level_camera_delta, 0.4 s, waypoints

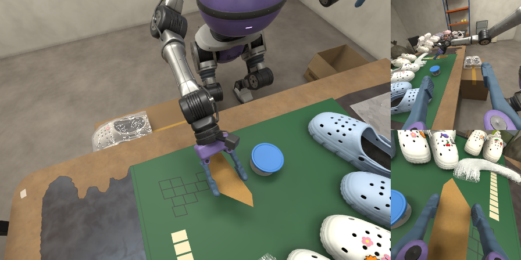R 61 492 137, 37 60 -71, -89 -1 -46, 67. L 419 287 633, -84 19 -51, -54 -11 84, 100. Camera 601, -4 86 51, 100 5 0

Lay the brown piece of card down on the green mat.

R382512466496532498497 L500509500
